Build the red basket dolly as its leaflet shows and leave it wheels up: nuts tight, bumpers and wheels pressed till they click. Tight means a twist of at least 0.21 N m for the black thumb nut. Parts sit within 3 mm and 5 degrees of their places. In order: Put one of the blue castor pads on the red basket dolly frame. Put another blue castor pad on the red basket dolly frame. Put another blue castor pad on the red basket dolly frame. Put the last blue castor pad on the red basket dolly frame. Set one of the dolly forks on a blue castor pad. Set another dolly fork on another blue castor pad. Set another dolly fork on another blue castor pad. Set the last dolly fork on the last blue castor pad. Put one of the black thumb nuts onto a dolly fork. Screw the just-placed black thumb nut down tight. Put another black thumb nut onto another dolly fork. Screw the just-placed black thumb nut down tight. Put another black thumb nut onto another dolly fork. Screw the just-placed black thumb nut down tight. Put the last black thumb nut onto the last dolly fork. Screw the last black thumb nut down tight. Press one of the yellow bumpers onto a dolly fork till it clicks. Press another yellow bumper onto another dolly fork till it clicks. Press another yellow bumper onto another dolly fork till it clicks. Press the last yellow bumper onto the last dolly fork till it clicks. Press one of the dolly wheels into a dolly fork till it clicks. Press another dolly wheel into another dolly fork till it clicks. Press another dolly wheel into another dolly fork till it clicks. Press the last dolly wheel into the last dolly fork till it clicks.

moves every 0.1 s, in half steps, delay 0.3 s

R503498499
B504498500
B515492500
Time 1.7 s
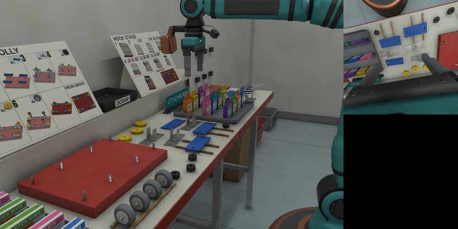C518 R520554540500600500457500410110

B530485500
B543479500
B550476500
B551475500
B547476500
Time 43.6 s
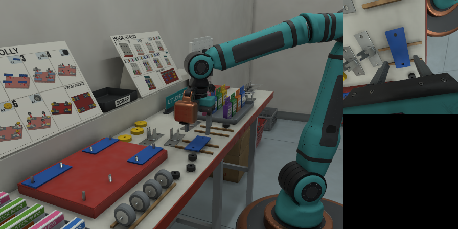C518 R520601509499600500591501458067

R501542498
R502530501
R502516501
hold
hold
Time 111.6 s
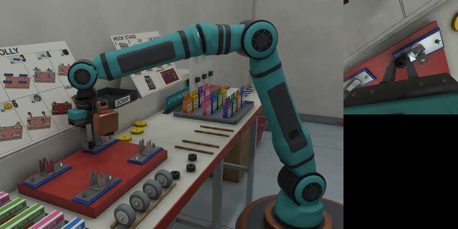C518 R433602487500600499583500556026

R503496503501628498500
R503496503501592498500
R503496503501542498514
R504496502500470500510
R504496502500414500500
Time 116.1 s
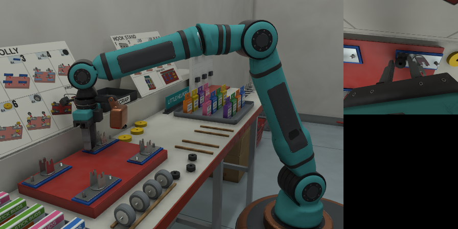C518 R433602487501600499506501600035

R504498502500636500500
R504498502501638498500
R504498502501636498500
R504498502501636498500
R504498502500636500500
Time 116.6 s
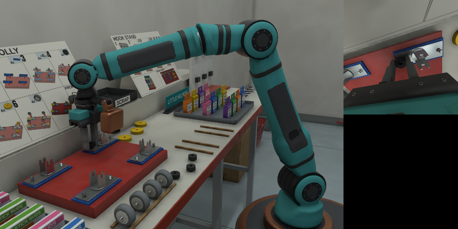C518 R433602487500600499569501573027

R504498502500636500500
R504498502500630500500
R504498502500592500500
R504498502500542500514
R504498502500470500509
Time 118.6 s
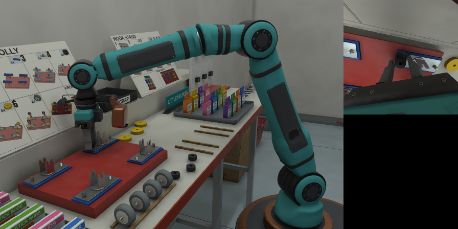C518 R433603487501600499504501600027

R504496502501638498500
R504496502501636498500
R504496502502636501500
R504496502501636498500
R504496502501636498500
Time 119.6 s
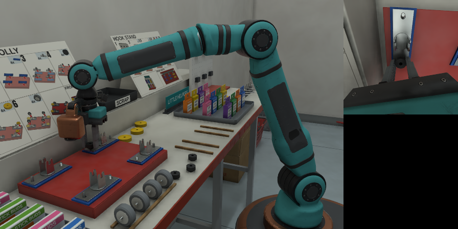C518 R433603487500600499590500456027

R502498501500376500500
R502498501500364500500
R502498501500364500500
R502496501500364500500
R502496501500364500500
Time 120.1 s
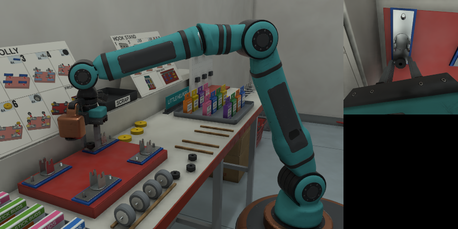C518 R433603487500600499599500511036

R502496501500364500500
R502498501498364499500
R502498501498370499500
R502498501500406500500
R503496499500456500481
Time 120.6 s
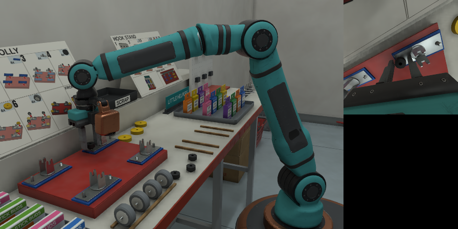C518 R433603487500600499541501591036

R504496500500528500500
R504496502500586500500
R504496502500624500500
R504496502500636500500
R504496502500640500500
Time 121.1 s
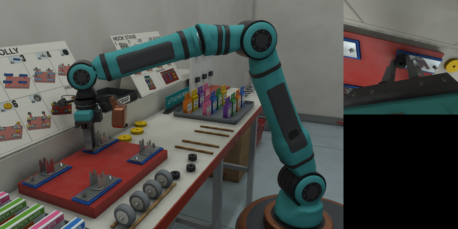C518 R433603487501600499522501598027

R504496502501638498500
R504496502501638498500
R504496502501638498500
R504496502503638499500
R504496502501630498500
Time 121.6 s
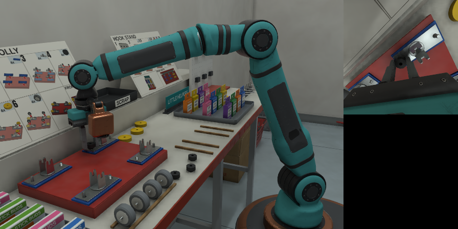C518 R433603487500600499591501542027

R504496502501592498500
R504496502500548500500
hold
hold
hold
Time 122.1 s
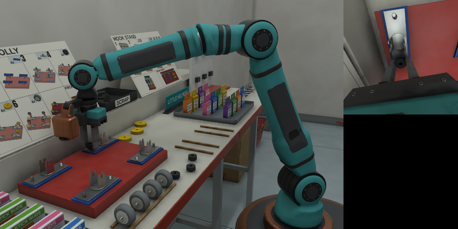C518 R433603487500600500589500455027

R504496502500456500515
R504496502500410500508
R504496502500374500500
R504496502500366500500
R502496501500364500500
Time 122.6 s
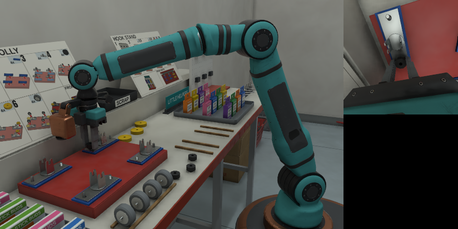C518 R433603487500600499596500472027

R502498501500364500500
R502498501500364500500
R502498501500364500500
R502496501500364500500
R502496501500372500500
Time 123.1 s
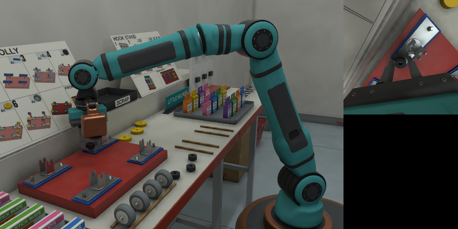C518 R433603487500600499574501567035

R502496501500408500500
R502496501500458500482
R502498501500528500500
R504498502500586500500
R504498502500622500500
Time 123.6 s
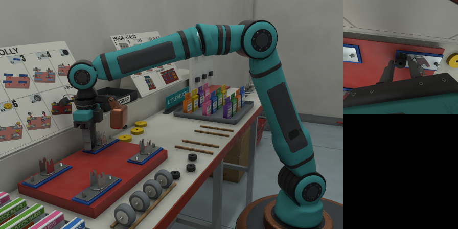C518 R433603487501600499504501600035

R504498502500636500500
R504498502501638498500
R504498502501638498500
R504498502501638498500
R504498502501638498500
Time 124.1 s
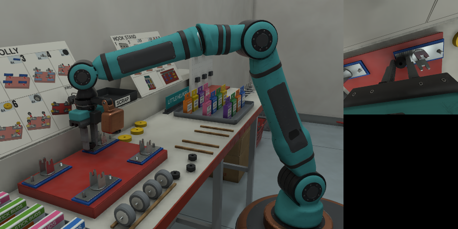C518 R433603487500600499574501567028

R504498502501636498500
R504498502501630498500
R504498502501592498500
R504498502500542500514
R504498502500470500508
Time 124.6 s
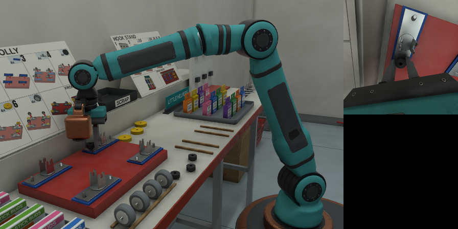C518 R433603487500600499598500481028

R504496502500414500500
R502496501500378500500
R502496501500366500500
R502498501500364500500
R502496501500364500500
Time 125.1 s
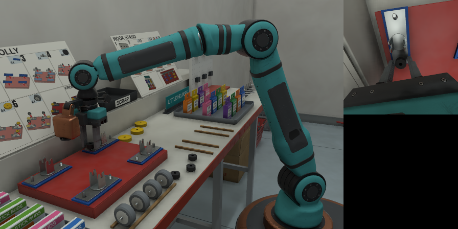C518 R433603487500600499600500492036

R502496501500364500500
R502496501500364500500
R502498501500364500500
R503498499500372500500
R503496499500408500500
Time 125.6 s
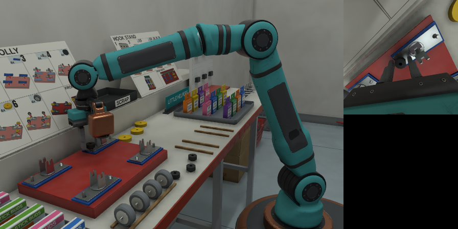C518 R433603487500600499559501581036

R502496501500458500481
R502496501500528500500
R502498501500586500500
R502498501500622500500
R504498502500636500500
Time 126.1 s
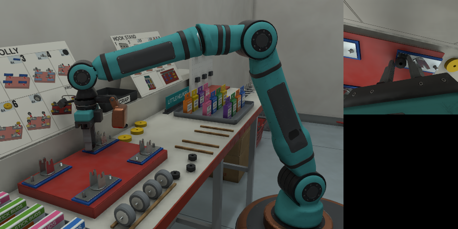C518 R433603487501600499507501600027

R504498502500638500500
R504498502500636500500
R504498502500636500500
R504498502500636500500
R504498502501636498500
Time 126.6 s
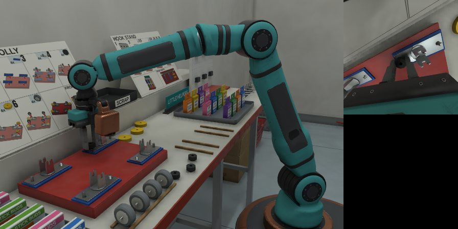C518 R433603487500600499587500550026

R504498502501630498500
R504498502501592498500
R504498502501542498515
R504498502500470500510
R502496501500414500500
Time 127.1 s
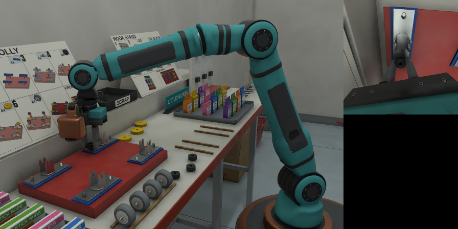C518 R433603487500600499591500458026

R502496501500378500500
R502496501500366500500
R502498501500364500500
R502496501500364500505
R502496501500364500500
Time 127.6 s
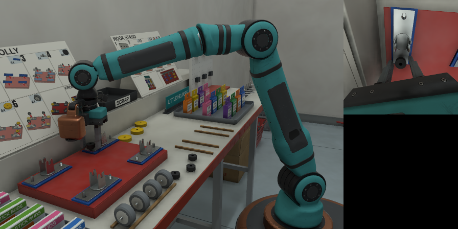C518 R433603487500600499600500501041

R502496501500364500500
R502496501498364499500
R504496502500372500500
R502498501500408500500
R503498499500456500481
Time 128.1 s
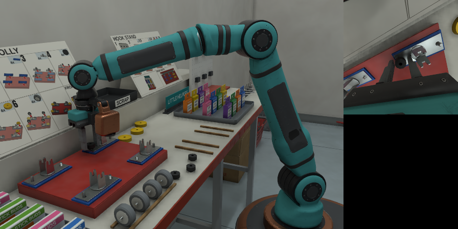C518 R433603487500600499550501587036

R503498499500528500500
R504496502500586500500
R504496502500624500500
R504496502500636500500
R504496502501638498500
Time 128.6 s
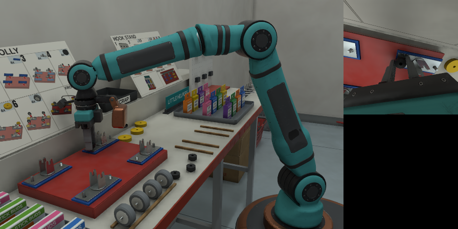C518 R433603487501600499514501599028

R504496502501636498500
R504498502501636498500
R504498502501636498500
R504498502501636498500
R504498502501630498500
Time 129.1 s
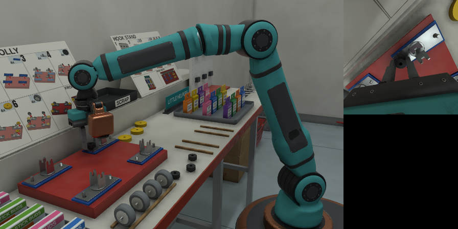C518 R433603487500600499595501532028

R504498502501592498500
hold
hold
hold
hold
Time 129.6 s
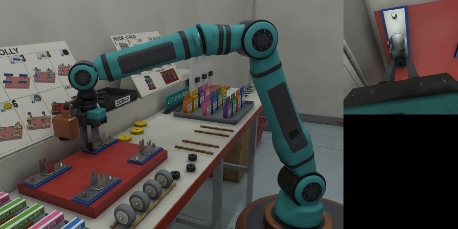C518 R433603487499600499588500453028

R504496502500456500515
R504496502500412500508
R504496502500376500500
R502498501500366500500
R502498501500364500500
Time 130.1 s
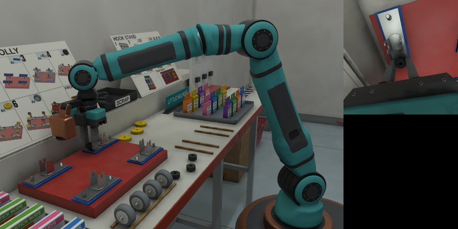C518 R433603487499600499596500472035

R502498501500364500500
R502496501500364500500
R502496501500364500500
R502496501500364500500
R502496501500372500500
